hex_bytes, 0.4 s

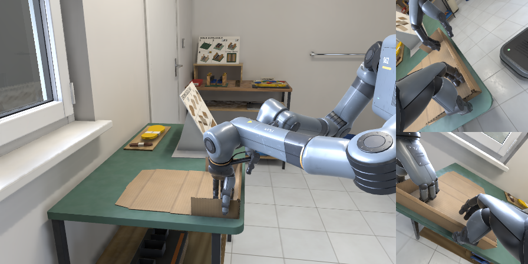R 136 424 958, -2 98 -20, -99 1 15, 45, tips 17 17 123, 27 82 125, 6 76 124, -15 76 121. L 77 461 790, -4 97 -26, -13 -26 -96, 53, tips 17 -11 124, 27 -80 125, 6 -82 125, -16 -82 121. Base. Camera 489, 0 29 96, 100 1 0

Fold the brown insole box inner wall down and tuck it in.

7E68068748008008008F68018017FF8037EE8008007FB8098008008008008008008008008003CD80F8008018037D57EB8007F27F5800800800800800800
